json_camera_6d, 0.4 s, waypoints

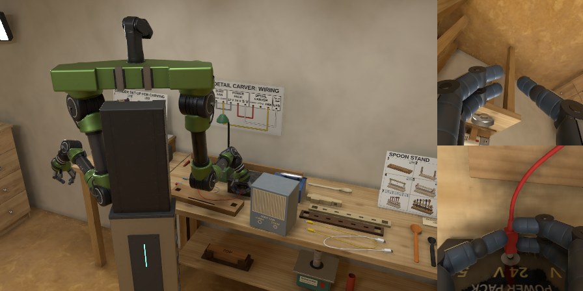R 123 263 2166, 0 91 41, -96 -12 26, 5, tips 0 -11 127, 12 10 130, -12 12 130. L -765 179 1997, -4 73 68, -99 6 -12, 15, tips 0 17 145, 12 -16 146, -12 -16 146. Base. Camera 2030, 0 -91 -42
{"right": {"position": [0.123, 0.263, 2.166], "rotation": [-0.290, 0.390, -0.874, -0.957, -0.120, 0.264], "gripper": 0.005, "thumb": [0.000, -0.011, 0.127], "index": [0.012, 0.010, 0.130], "middle": [-0.012, 0.012, 0.130]}, "left": {"position": [-0.765, 0.179, 1.997], "rotation": [0.132, 0.676, -0.725, -0.991, 0.062, -0.122], "gripper": 0.015, "thumb": [0.000, 0.017, 0.145], "index": [0.012, -0.016, 0.146], "middle": [-0.012, -0.016, 0.146]}, "base": [0.000, 0.000, 0.000]}

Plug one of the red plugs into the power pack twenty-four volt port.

{"right": {"position": [0.125, 0.262, 2.169], "rotation": [-0.290, 0.390, -0.874, -0.957, -0.120, 0.264], "gripper": 0.000, "thumb": [0.000, 0.001, 0.119], "index": [0.012, -0.001, 0.124], "middle": [-0.012, 0.000, 0.123]}, "left": {"position": [-0.765, 0.179, 1.998], "rotation": [0.132, 0.676, -0.725, -0.991, 0.062, -0.122], "gripper": 0.016, "thumb": [0.000, 0.017, 0.145], "index": [0.012, -0.016, 0.146], "middle": [-0.012, -0.016, 0.146]}, "base": [0.000, 0.000, 0.000]}
